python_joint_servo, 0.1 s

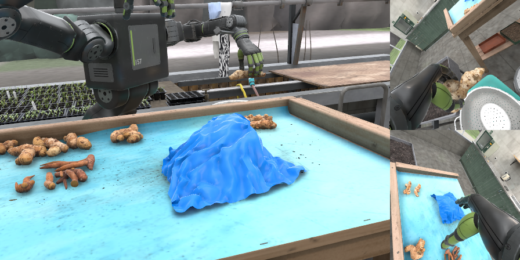R joints 142 75 -95 112 -82 98 -142, 377 -344 1200, 0 0 -100, 100 0 0, 96, tips 15 -12 123, 21 106 124, 4 106 125, -13 107 122, -28 104 102. L joints 100 104 -93 128 100 -60 -14, 334 359 965, 1 1 -100, -81 59 -1, 53, tips 15 -14 124, 22 -77 125, 4 -89 125, -13 -88 121, -28 -79 109. Torso joints 377. Camera 843 -971 1181, -48 82 -31, 87 49 -5
right.servo_j([2.479, 1.303, -1.649, 1.950, -1.438, 1.706, -2.486])
right.gripper.move(0.096)
right.move_thumb(0.015, -0.012, 0.123)
right.move_index(0.021, 0.106, 0.124)
right.move_middle(0.004, 0.106, 0.125)
right.move_ring(-0.013, 0.107, 0.122)
right.move_little(-0.028, 0.104, 0.102)
left.servo_j([1.743, 1.821, -1.618, 2.236, 1.749, -1.051, -0.246])
left.gripper.move(0.053)
left.move_thumb(0.015, -0.014, 0.124)
left.move_index(0.022, -0.077, 0.125)
left.move_middle(0.004, -0.089, 0.125)
left.move_ring(-0.013, -0.088, 0.121)
left.move_little(-0.028, -0.079, 0.109)
torso.move(0.377)

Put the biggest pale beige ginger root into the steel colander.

right.servo_j([2.478, 1.305, -1.650, 1.952, -1.440, 1.705, -2.486])
left.servo_j([1.717, 1.946, -1.692, 2.217, 1.778, -1.007, -0.410])
left.gripper.move(0.038)
left.move_thumb(0.014, -0.044, 0.117)
left.move_index(0.020, -0.063, 0.122)
left.move_middle(0.004, -0.078, 0.123)
left.move_ring(-0.012, -0.082, 0.121)
left.move_little(-0.027, -0.079, 0.109)
